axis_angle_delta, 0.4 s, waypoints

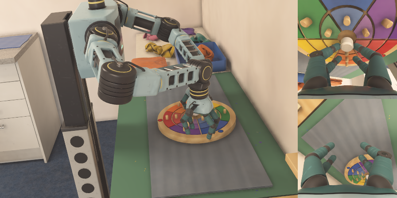R 372 -327 168, 0 0 -100, -84 54 0, 59, tips 19 -37 131, 19 38 131, -19 38 131, -19 -38 131. L 393 9 74, -17 27 -95, -87 -50 1, 27, tips 19 21 131, 19 -23 131, -19 -22 131, -19 22 131. Base. Camera 218 -1324 812, -1 89 -45, 99 -4 -10

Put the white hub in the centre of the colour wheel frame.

right position: 0.0 0.0 0.0; rotation: 0.80 -0.55 0.23 0.2; gripper: 6.0; thumb: 0.0 0.0 0.0; index: 0.0 0.1 0.0; middle: 0.0 0.0 0.0; ring: 0.0 0.0 0.0
left position: 0.0 0.0 -1.2; rotation: -0.11 -0.99 0.05 0.6; gripper: 2.6; thumb: 0.0 -0.1 0.0; index: 0.0 0.1 0.0; middle: 0.0 0.0 0.0; ring: 0.0 0.0 0.0
base: 0.0 0.0 0.0
